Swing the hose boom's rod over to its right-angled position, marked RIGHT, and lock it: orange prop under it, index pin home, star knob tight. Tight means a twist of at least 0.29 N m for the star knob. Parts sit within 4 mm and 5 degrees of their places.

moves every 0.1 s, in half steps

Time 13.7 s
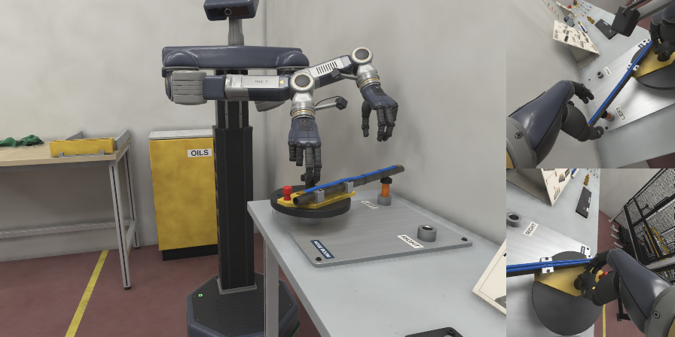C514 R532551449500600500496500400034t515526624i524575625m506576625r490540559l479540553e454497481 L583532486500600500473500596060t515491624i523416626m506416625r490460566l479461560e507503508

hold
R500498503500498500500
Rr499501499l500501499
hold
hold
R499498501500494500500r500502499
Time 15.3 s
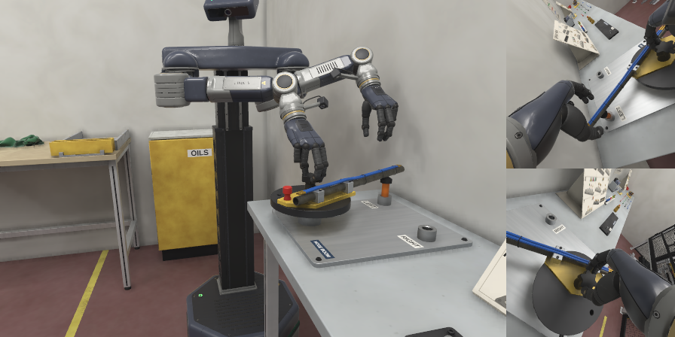C514 R532551449500600500540500408034t515526624i524575625m506575625r490543556l478542551e442497479 L583532486500600500473500596060t515491624i523416626m506416625r490460566l479461560e508503508

R500496503499468499500
R501496501500466500500
R501496501500466500500
R501496501499466499500
R501496501499466499500e483508500
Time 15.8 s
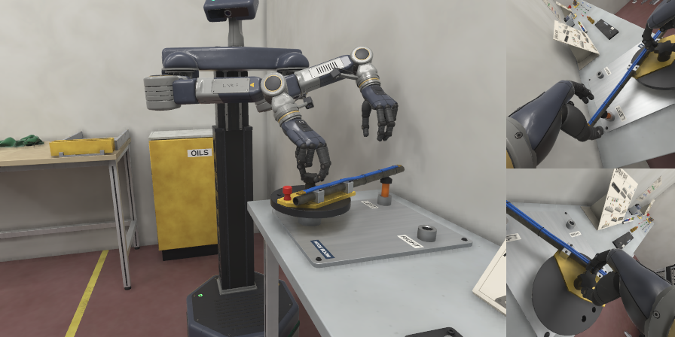C514 R532550448500600500564500423034t515526624i524575625m506575625r490543556l478542551e435500479 L583531486500600500473500596060t515491624i523416626m506416625r490460566l479461560e508503508

R500496503500466500500t505537484i497480495m499481494
R500496503500466500500
R501496504499464499500
R501496504499464499500e497510500
R501496504500466500500
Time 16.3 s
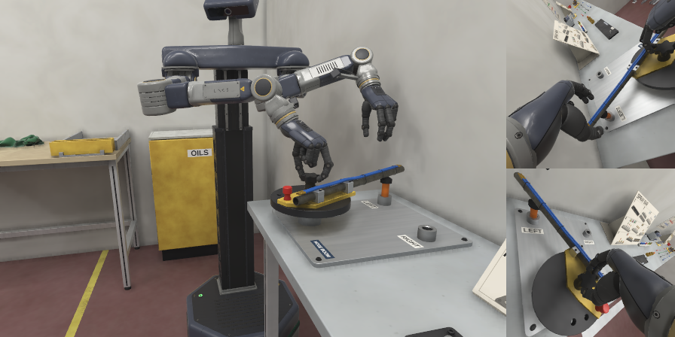C514 R532550448500600499587500451034t516526624i523575625m505575625r490543556l478542551e432503479 L583532486500600500473500596060t515491624i523416626m506416625r490460566l479461560e508503508

R501496504500466500500
R501496504500466500500
R501498504500468500500
R501496504500468500500
R501496504500468500500t502537484m501482494
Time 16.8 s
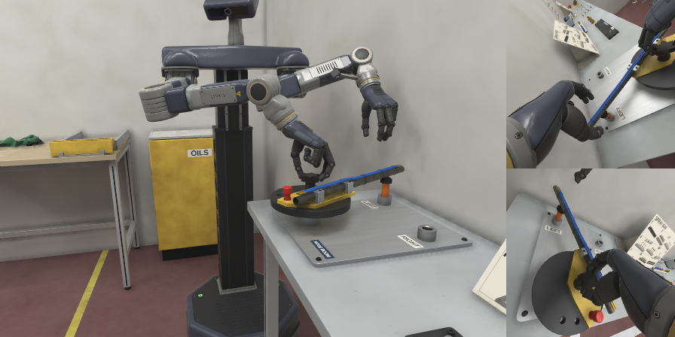C514 R532550448500600499598500481034t517526624i523575625m505575625r490543556l478542551e434506479 L583531486500600500473500596060t515491624i523416626m506416625r490460566l479461560e508503508

R501496504500470500500e514506503
R501496504500472500500
R501496504500474500500
R501496504500476500500
R500496503500476500500
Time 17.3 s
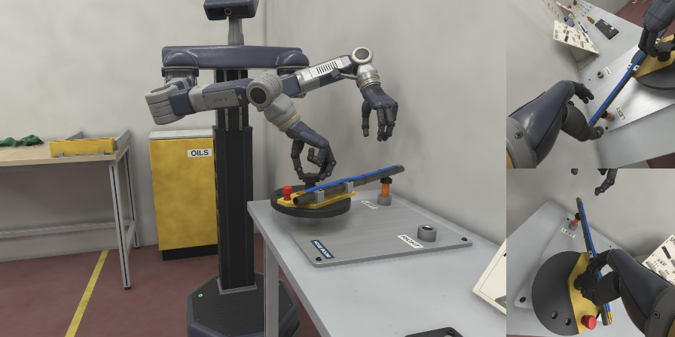C514 R532550448500600500600500506034t516526624i524575625m506575625r490543556l478542551e438508480 L583531486500600500473500596060t515491624i523416626m506416625r490460566l479461560e508502508

R499496504500478500500
R499496504500482500500
R499496504500484500500
R500496506500490500500
hold
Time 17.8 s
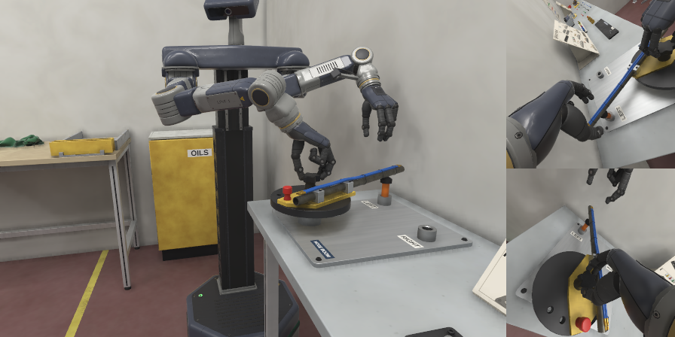C514 R532550448500600500598500522034t516526624i524575625m506575625r490543556l478542551e442508480 L583532486500600500473500596060t515491624i523416626m506416625r490460566l479461560e508502508

hold
Rt501520494i499490498m500490497 L499500501499498501500
Rt501500500i500499500m500499500 L499502499
R500492503t500499500i500502500m500501500 L500504497499496499500
R500486503t500498500i500503500m500503500 L500506497499494499500t500499500
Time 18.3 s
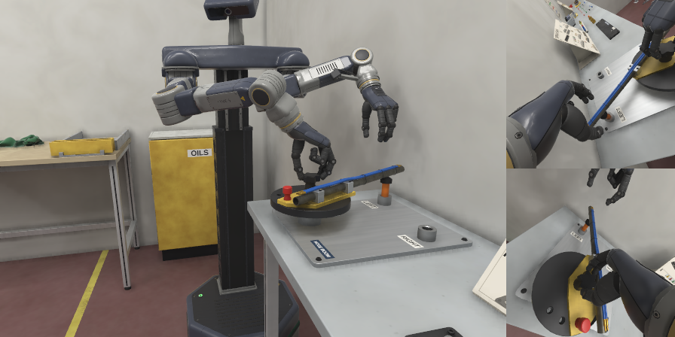C514 R532550448500600500597500523038t516523624i524576625m505576625r490543556l478542551e442508480 L583532485500600500471500596060t515491624i523416626m506416625r490460566l479461560e507503509

R499480504t500498500i500504500m500504500e503482497 L497506494500494500500i500501500
R497476503t500490499i500508500m500508500r500499502l500499501e501484499 L496508493500494500500i501500500
R499478501t500489500i500506500m501505500r500497503l500498504e506490500 L497510494500494500500i500501500m500501500
R499482501500502500500t500492500i500502500m501501500r500499505l500499503e500490500 L499510493500492500500t500499500i500500499
R497488503i500498500r500499503l501498503e499490499 L499510490500492500500t500494500i500502500m500503500r500500499l500500499
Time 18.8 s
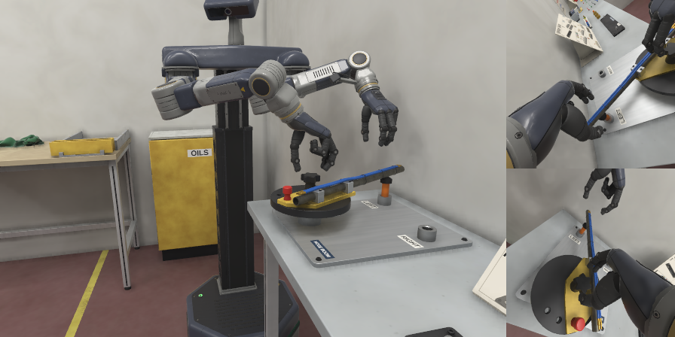C514 R532544449500600500598500522056t515512624i524584625m506583625r490541559l478540554e442504479 L583535483500600500465500593058t515490624i524417625m506417625r490460566l479461560e504505510

R494492500500504500500t500501500i500497500r500501505l501499504e499496499 L496510490500492500500t500499500i500501500m500501500r500501500l501500500
R490496496500508500500r500499505l501499504e492502500 L497510492499492499500r500501500
R484498493500512500500i500499500r500499505l500500504 L497512492499492499500i500501500r500500501l500500501
R479500487500516500500t500506500i500498500m500497500r500499502l500500501 L497512489500490500500t500501500
R473502482500520500500t500502500i500498500r500500501l500500501 L497512489500490500500t500499500
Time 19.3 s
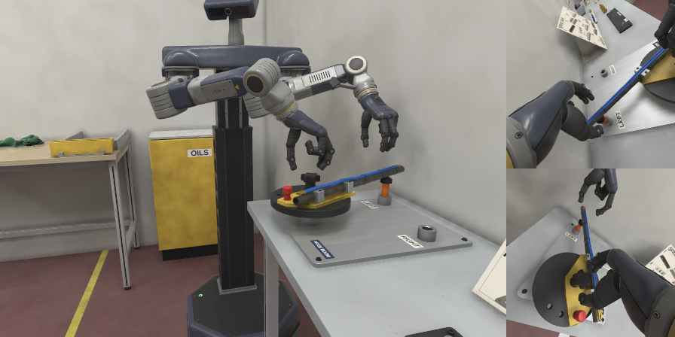C514 R529544446500600500599500513052t515514624i524580625m506581625r490540566l478539559e438504479 L582538479500600500457500590056t515488624i524418625m506418625r490460567l479461560e501508512

R469502480500522500500t500509499i499495500m500495499r500500499l501500499 L499512490500492500500t500499500m500501500
R467502479500524500500t500501500i500498500m500498500r500500501l501500500 L497512489500492500500
R467500479500526500500t500506500i500497500m500497500r500500499 L497512489500490500500i500501500
R470500479500526500500t500499500i501500500m500500501r500500501 L497512492500490500500r500500499
R474502483500522500500t500499500i500499500 L497510492499492499500t500495500i500503500m500503500l500500499
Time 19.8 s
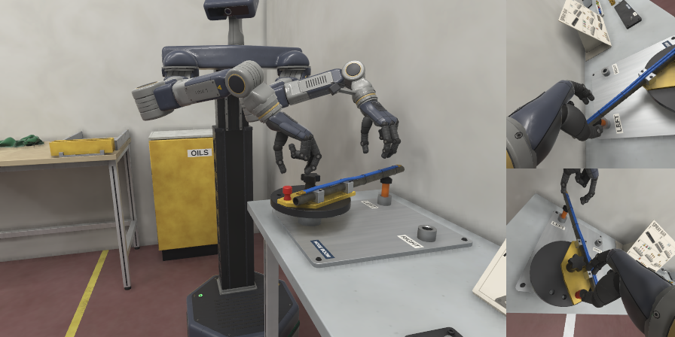C514 R520544440500600500599500490041t516520624i524576625m506576625r490540565l479539559e428505479 L582542476500600500449500586054t515488624i524419625m506418625r490460567l479461560e499511514

R479502487500520500500i500499500m500499500 L497510492499492499500t500499500i500501500m500501500
R483502492499516501500e482492502 L499510490500492500500t500494500i500503500m500503500
R490502496500512500500 L499510490500492500500t500501500i500501500m501500500
R496504499500508500500t500501500i500499500 L499510493500492500500i500499500m501500500
R499508501500506500500t499500500 L497508494500494500500i500499500m500499500e493502504
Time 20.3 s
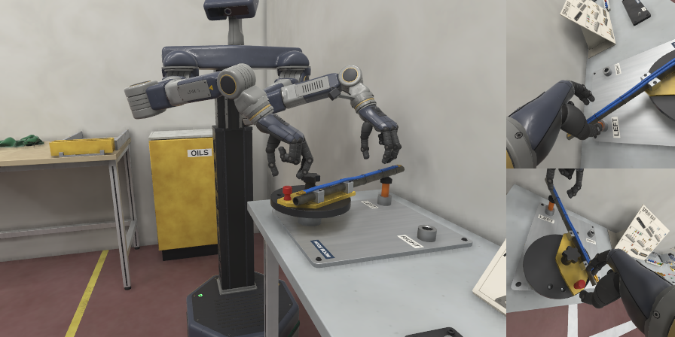C514 R516546437500600500597500476042t515518624i524575625m506575625r490540566l479539559e424504480 L581545473500600500443500582049t515485624i524421625m507421625r490460566l478461559e497514515

R500512503t500505500i500498500m500497500r500500499 L499506493500494500500e496496501
R500514503500502500500t500501500i500499500m500499500r500501500 L499506496
R501514501500502500500r500501500 L500504497500496500500
R501510501t500498500m500501500r500500501 L499502499
Rm500501500 L500502500500498500500
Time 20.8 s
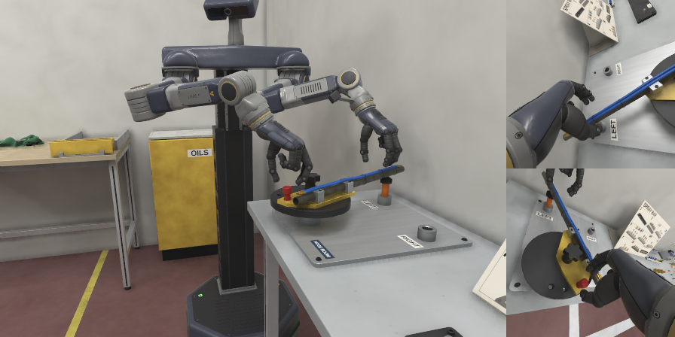C514 R517549437500600500596500473039t515520624i524574625m506574625r490541566l479539559e424506480 L580547471500600500439500580051t515486624i524420625m506420625r490460566l478461559e496513516

R500500503
L500498503
Rr500500499
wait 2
R500502503t500501500m500499500 L500504503t500497500i500502500m500502500
R500506503 L500510503t501491499i500504500m500504499r500500499l501500499
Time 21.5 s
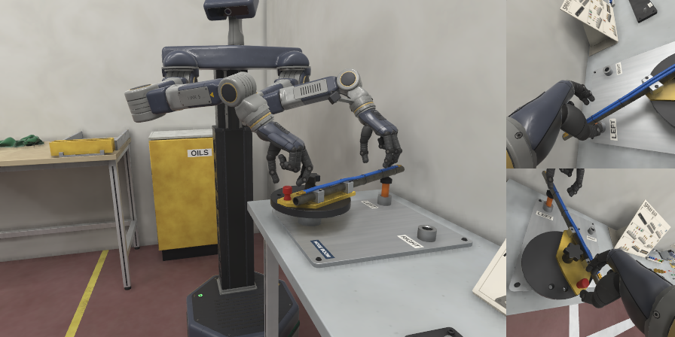C514 R517550437500600500596500474040t515519624i524574625m506574625r490540566l479539559e424506480 L580547471500600500439500579050t515486624i524421625m506420625r490460566l478461559e496514516

R499508501t500505499i500498499m500497499 L500516503t500496500i500502500m500502500r499500500l501500500
R499508501t500502500i500498500m500499500 L500518503t501488498i499506499m500506499r500499498l500500498
R499510501t500506499i500497500m500497499 L500520503t499500500i500501500m500501500r500500501l500500501
R499510501t500500501i500499501m500499501 L500522503t500492498i500505499m500505499r500500499l500500499
R499510501t500506499i500498499m500496499r500500499 L499520501t499503501i500502501m500502501r500500502l500500502
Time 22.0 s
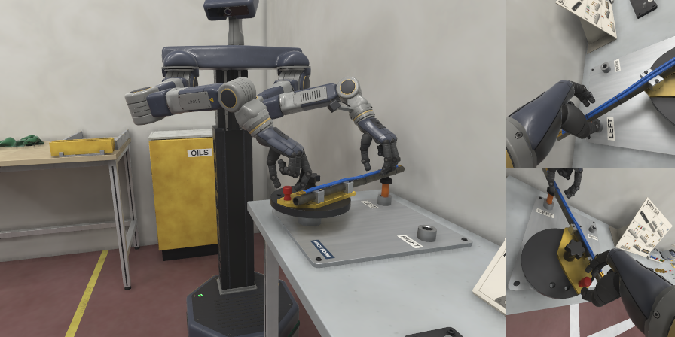C514 R516553437500600500596500474033t515524624i524571625m506571625r490540566l479539559e424508480 L581553471500600500439500579034t515475623i524427625m506427624r490460565l479461558e496517517

R497510503t500498500i500501500m500501500r499500500 L499518501t500496500i500502500m500502500r500499500l501500500
R497508503t500498500i500501500m500501500 L500516503t500503502i500501501m500501501r500500501l500500501
R500506503i500501501r500500501 L500512503t501494499i500504499m500504499r500500499
Lt500503500i500501500m500501500r500500501
hold
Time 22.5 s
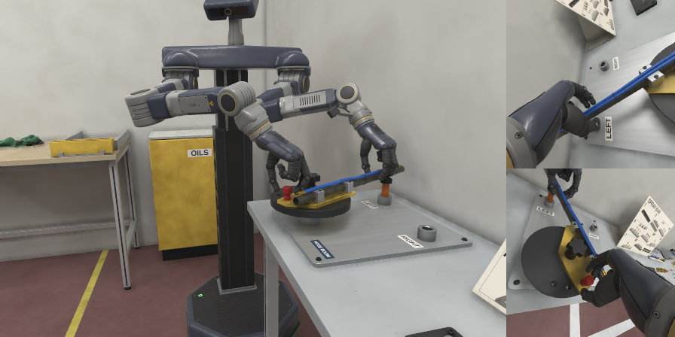C514 R516555437500600500596500474034t515522624i524572626m506572625r490540566l479539559e423510480 L580557471500600500439500579030t515475624i523430625m506430625r490460566l478461559e496520518

Rt500503501i500495500m500496500
Rt500504501i500494500m500495500
Rt500505500i500494500m500495500
Rt500506500i500494500m500495500
Rt500506500i500494500m500495500
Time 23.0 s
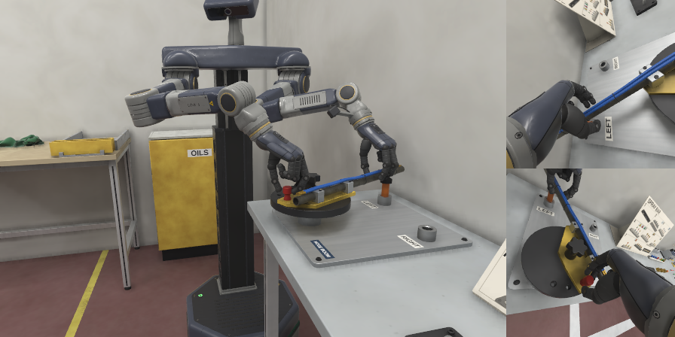C514 R516555437500600500596500474021t515529625i524564626m506565625r490540566l479539559e423510480 L580557471500600500439500579034t515478624i523429625m506429625r490459566l478461559e496520518

Ri500494500m500495500
Rt500505500i500494500m500495500
Rt500505498i499497499m500498499
Rt501516495i498493497m500494497r500500498l500501498
Rt503526490i498488495m499489495r500500497l500500497
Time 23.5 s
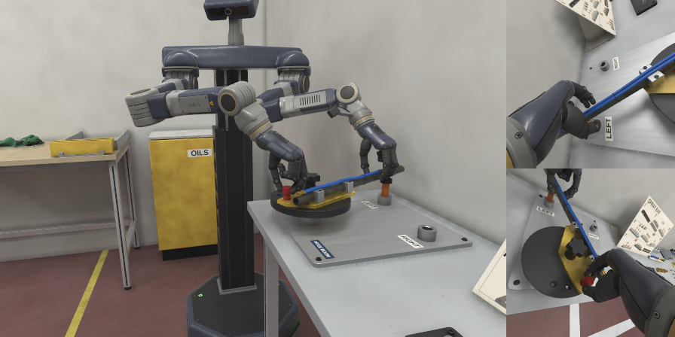C514 R516555437500600500596500474014t515532624i523560626m506562625r490540565l479539558e423509480 L580557471500600500439500579034t515478624i523429625m506429625r490459566l478461559e496520518

Rt503528488i498486494m499487494l501500497
Ri498485495r500500497l501501497
Rt503527489i497485494m500487494r500500497l501501498
Rm500486494r500500497l500500498
Rr500500497l500500498
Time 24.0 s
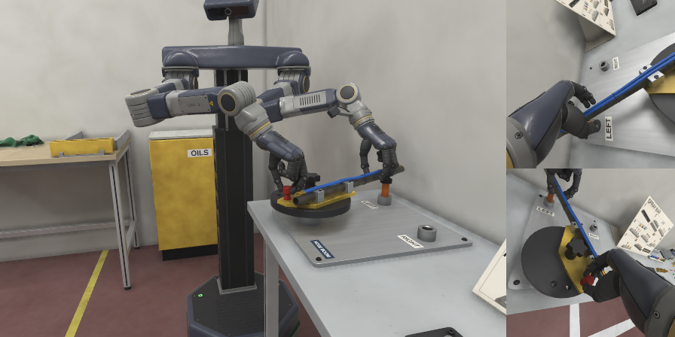C514 R516555437500600500596500474012t515534624i525559625m507562625r490540560l479540554e423510480 L580557471500600500439500579034t515478624i523429625m506429625r490459566l478461559e496520518

hold
Rr500501497l500501498
hold
hold
Rr499501499l500501499
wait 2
R500496503r500501499
R500494503
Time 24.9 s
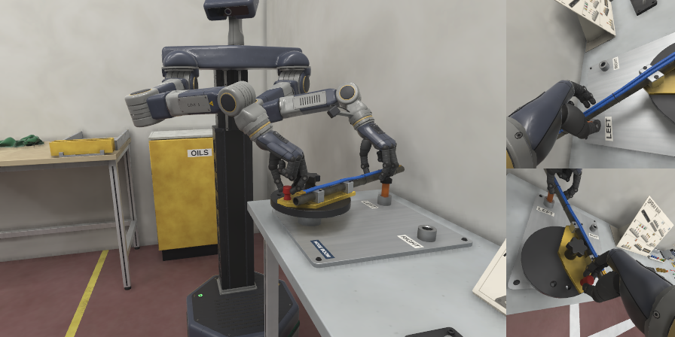C514 R516555437500600500596500474012t515534624i525559625m507562625r490542557l478542551e423509480 L580557471500600500439500579034t515478624i523429625m506429625r490459566l478461559e496520518

R500492503
R500490503
R500490503
R500490503
R500490503
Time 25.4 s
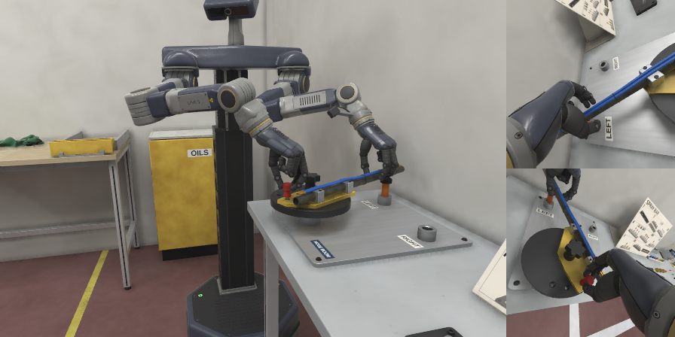C514 R516553437500600500596500474012t515534624i525559625m507562625r490542556l478542551e423509480 L580557471500600500439500579034t515478624i523429625m506429625r490459566l478461559e496520518

R500492503
hold
hold
hold
R501496501
R501492501t504526489m499485493r500501499
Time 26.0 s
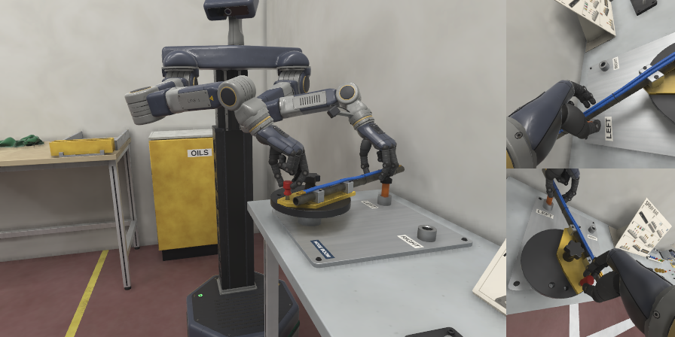C514 R516551437500600500596500474012t515534624i525559625m507562625r490542556l478542551e424508480 L580557471500600500439500579034t515478624i523429625m506429625r490459566l478461559e496520518

R500490503
R499488504
R497486503
R499484501e501488499
R500484503e501486499
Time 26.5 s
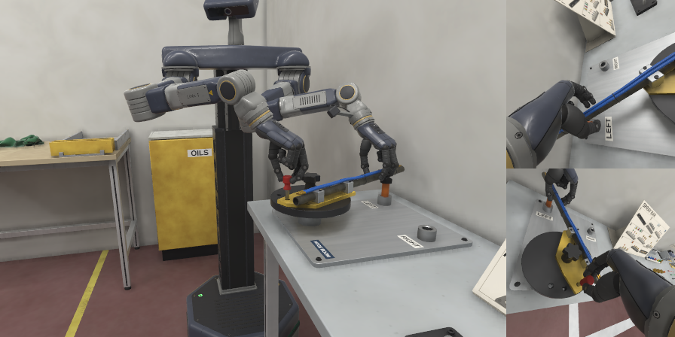C514 R516548437500600500596500474012t516533624i525559625m506562625r490543556l478542551e423506480 L580557471500600500439500579034t515478624i523429625m506429625r490459566l478461559e496520518

R500486503
R500486503
R500484503
R500486503
R500488503
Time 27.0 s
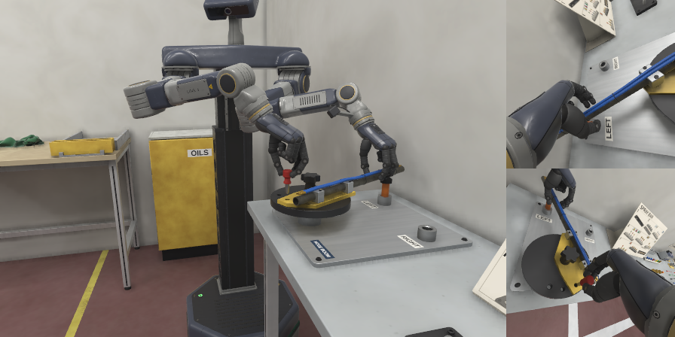C514 R516545437500600500596500474012t516533624i525559625m506562625r490543556l478542551e423504480 L580557471500600500439500579034t515478624i523429625m506429625r490459566l478461559e496519518

R500490503
R500492503
hold
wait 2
Lt500496500i500505500m500504500
hold
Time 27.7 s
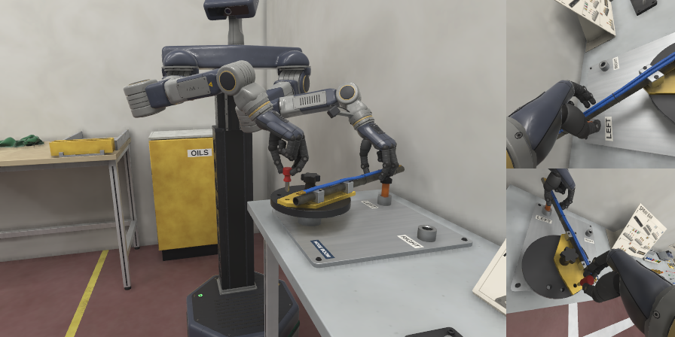C514 R516544437500600500596500474012t516533624i525559625m506562625r490543556l478542551e424503480 L580557471500600500439500579034t515478624i523429625m506429625r490459566l478461559e496519518

Li500505500m500504500
Lt500497500i500505500m500504500
Li500505500m500504500
Lt500497500i500503500m500504500
Lt500497500i500500499m500504500
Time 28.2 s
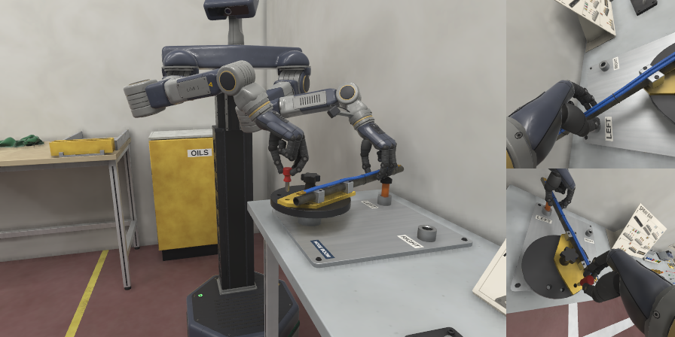C514 R516544437500600500596500474012t516533624i525559625m506562625r490543556l478542551e424503480 L580557471500600500439500579021t515472624i524437626m506436625r490459566l478461559e496519518

Lt500497500m500505500
Lt500497500i500499500m500499500
Lt500497501m500499500
Lt500499500i500499500
Lt500496499i500502500m500505499r500500499
Lt501489496i499505498m500508497r500500497l501500497
Rt504526490i496485494 Lt501485495i499507498m499510496
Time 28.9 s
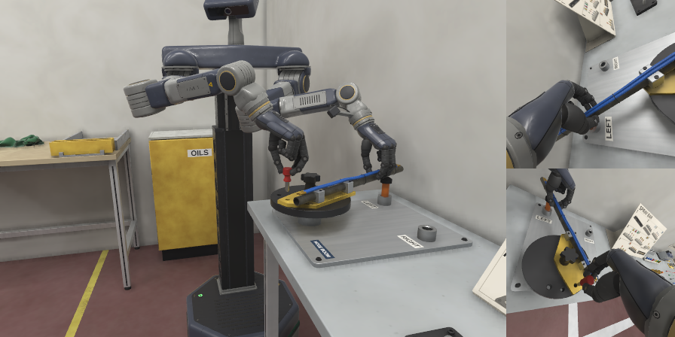C514 R516544437500600500596500474012t516533624i525559625m506562625r490543556l478542551e424503480 L580557471500600500439500579015t516468624i523437625m507438625r490459565l479461558e496519518

Lr500500497
Lt501485495i499506498m499509496r500500497l501499498
Lr500500497l501499498
Lr500500497l500500498
L501500501r500500497l500500498
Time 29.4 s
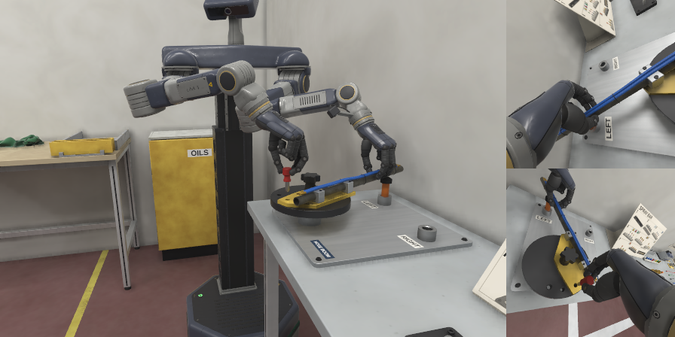C514 R516544437500600500596500474012t517533624i524559625m506561625r490543556l478542551e424503480 L580557471500600500439500579014t515467624i523438624m506438625r490460561l479460555e496519518

L503500497499502499500
Rt501520493i497489496m500490495 L504500496499504499500i500505499m500509497r500499497l500499498
Rt501519494 L504500493500504500500
Rm500491496 L506500491500504500500
Rt501520493 L506500491500506500500r499499499l500499499
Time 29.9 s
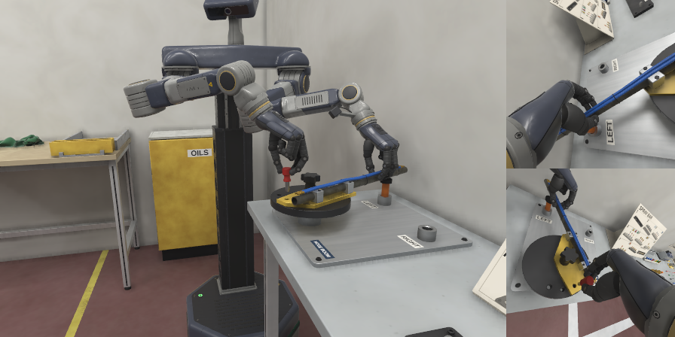C514 R516544437500600500596500474013t517532625i524559625m507561625r490543556l478542551e424503480 L581557469500600500442500582014t515467624i524438625m506438625r490459557l479459552e497520517

L504500493500506500500
L503500494499504501500
L500500497499502501500r500499499l500500499
L500500500
hold
hold
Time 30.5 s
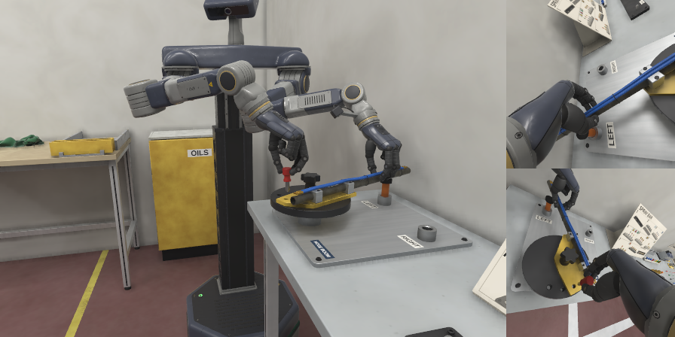C514 R516544437500600500596500474013t517532625i524559625m507561625r490543556l478542551e424503480 L582557468500600500444500583014t515467624i524438625m506438625r490457556l478458551e499519516

R500498506 L500500497500502500500
R497500509 L504500493500506500500
R494500509 L504500490500506500500
R493500510t500520493 L504500487500506500500e510492490
R493498513 L506498486500508500500
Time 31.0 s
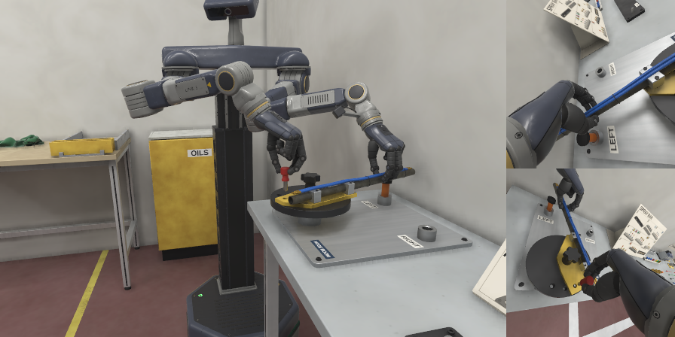C514 R515544439500600500596500473013t516532625i524559625m507561625r490543556l478542551e422504480 L583557465500600500449500586014t515467624i524438625m506439625r490457556l478458551e501518515

R493498516 L506498486500510500500
R494498517 L504500484499510499500
R494498517 L503500486499510499500
R494498517 L504500484500510500500
R493498518e486494503 L503500483499510501500
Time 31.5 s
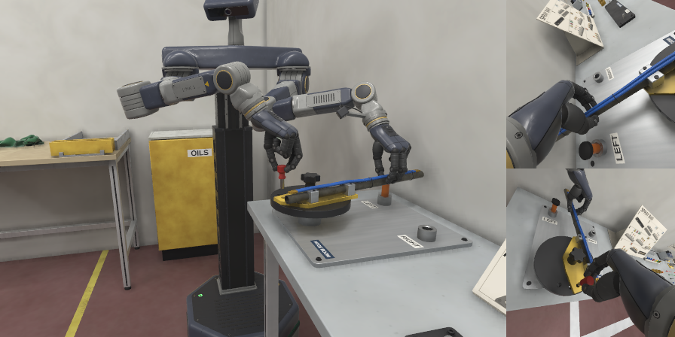C514 R513543443500600500596500474013t516532625i524559625m507561625r490543556l478542551e419504480 L584557460500600500458500591014t515467624i524438625m506439625r490457556l478458551e505518512

R496498518 L504500482499510501500
R496498518 L503500483500510500500
R497500520 L503500483500510500500
R496500518 L501500482500510500500
R499500518 L501500482500510500500m499510496
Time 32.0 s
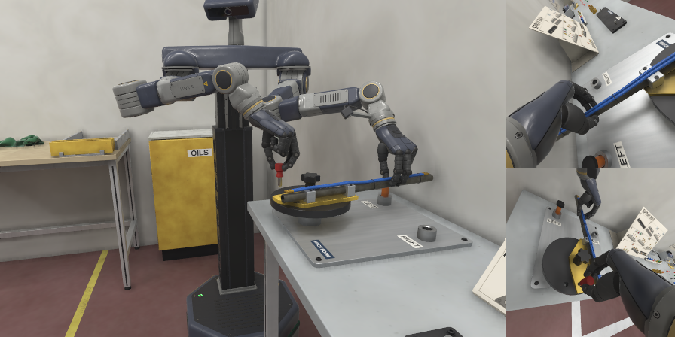C514 R512543447500600500596500474013t516532625i524559625m507561625r490543556l478542551e415504481 L585557455500600500466500594014t515467624i524438625m506439625r490457556l478458551e509517510

R499500518t499520493i498490496 L501500482499510499500
R500500517 L500500483497510500500
R500498517 L501498484499508501500
R500498514 L500498486500508500500
R500498514 L499500487500508500500
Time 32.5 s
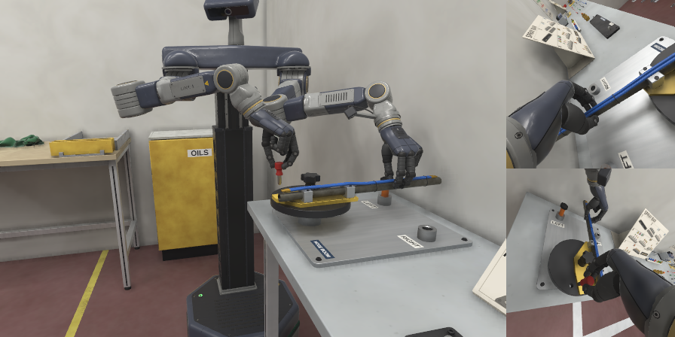C514 R512543451500600500596500474013t515532624i524559625m507562625r490543556l478542551e414504481 L585557450500600500475500597014t515468624i524438625m506439625r490457556l478458551e513516509

R501498513 L500500489500506500500e510494496
R501498510 L500498492500504500500e507492496
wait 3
Lt501493498i499502499m500505498
Lt500501500i500501500m500501500
Lt500502500i500498500m500499500
Rt502520493 Lt500502500i500497500m500497500
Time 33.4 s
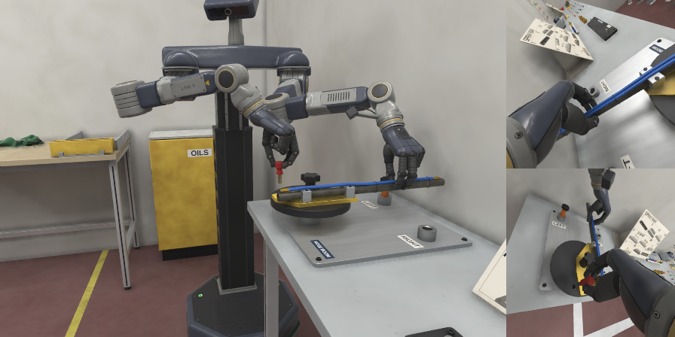C514 R513543453500600500596500474013t514532624i524559625m507562625r490543556l478542551e414504481 L585556448500600500478500597017t515470624i524438625m506438626r490457556l478458551e515515508

Lt500503500i500496500m500496500
Lt500508500i500492500m500490500r500501502l500501501
Lt500510500i500491500m500490499r500503503l501503503
Lr500502506l501502505
Li500496501m500497500r500501504
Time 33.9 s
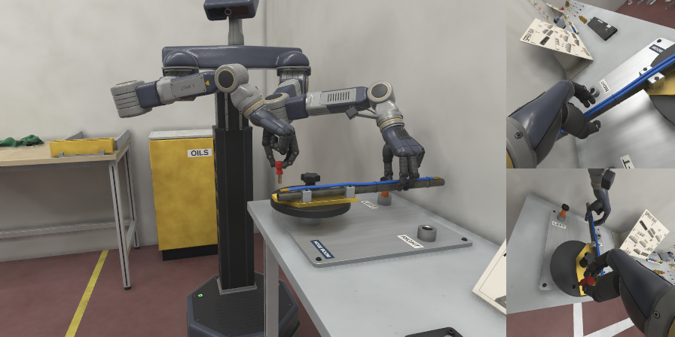C514 R513543453500600500596500474013t515532624i524559625m507562625r490543556l478542551e414504481 L585556448500600500478500597035t514478624i523428625m506428625r490460558l478461553e515515508

Lr500500503l500500502
Lr500500502l500499503
Lr500500502
L500496503m500499500r500500502
L500488503i500499500r500500502l500500501
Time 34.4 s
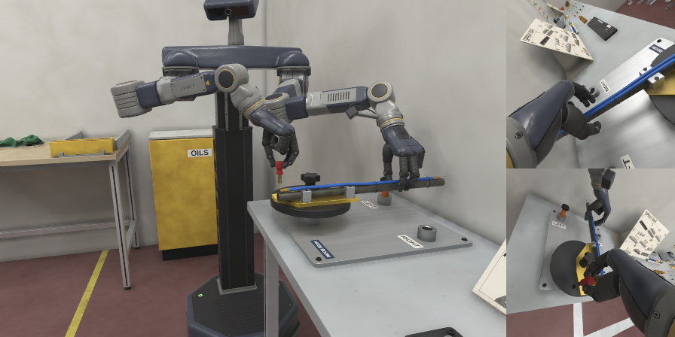C514 R513543453500600500596500474013t515532624i524559625m507562625r490543556l478542551e414504481 L585556448500600500478500597040t514481624i524426626m506426625r490460564l478460558e515515508

L500480503t501501501m500498500r500500502
L500474503r500500502l500501501
L500472503t500502500i500498500m500498500
L500472503
L500478503t500502500i500498500l501500501
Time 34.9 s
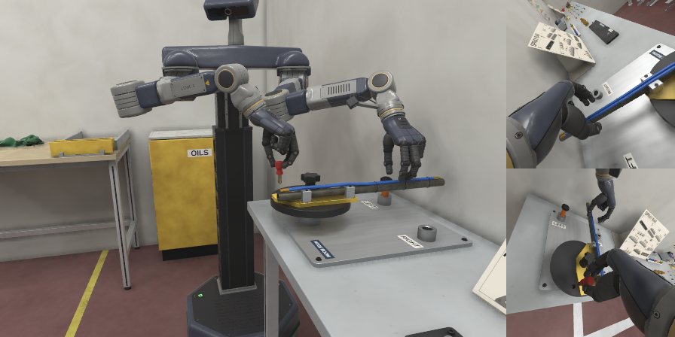C514 R513543453500600500596500474013t515532624i524559625m507562625r490543556l478542551e414504481 L585549448500600500478500597045t515483624i524423626m506423625r490460566l478461559e515512507

L500486503
L503492508500498500500m500499500
L506496517500496500500t500501500
L509500528500496500500i500499500e496498501
L512502540500496500500
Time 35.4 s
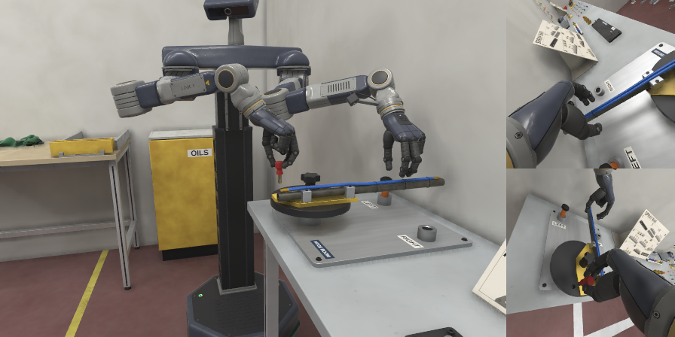C514 R513543453500600500596500474013t515532624i524559625m507562625r490543556l478542551e414504481 L587548453500600500475500597047t515484625i524422626m506422625r490460566l479461560e514511507

L514500548500494500500t500501500i500499500m500499500
L516502558500492500500
L516502561500494500500i500499500
Rt503520493i498491497m499490495 L516502558500494500500e500504500
L515504554500494500500e500502500
